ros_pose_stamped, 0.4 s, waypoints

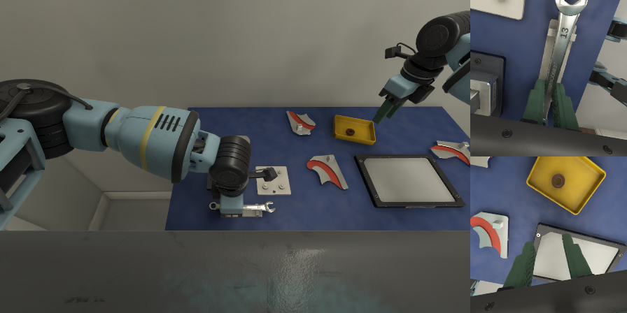R 536 -404 157, 0 0 -100, 48 -88 0, 37. L 329 7 31, 0 0 -100, -100 1 0, 12. Base. Head 0 54. Camera 114 0 552, 59 0 -81, 0 -100 0
right_pose: {position: {x: 0.5365, y: -0.4042, z: 0.1571}, orientation: {x: 0.969, y: 0.247, z: 0.001, w: 0.000}}
right_gripper: {position: 0.0365}
left_pose: {position: {x: 0.3292, y: 0.0066, z: 0.0310}, orientation: {x: 0.703, y: -0.711, z: -0.001, w: 0.003}}
left_gripper: {position: 0.0123}
base: {forward: 0.0000, left: 0.0000, turn_left: 0.000}
head: {pan: 0.000, tilt: 0.944}

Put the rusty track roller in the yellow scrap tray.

right_pose: {position: {x: 0.5173, y: -0.4041, z: 0.1632}, orientation: {x: 0.969, y: 0.247, z: 0.000, w: -0.001}}
left_pose: {position: {x: 0.3294, y: 0.0066, z: 0.0314}, orientation: {x: 0.703, y: -0.711, z: 0.000, w: 0.002}}
left_gripper: {position: 0.0000}
head: {pan: 0.000, tilt: 0.943}
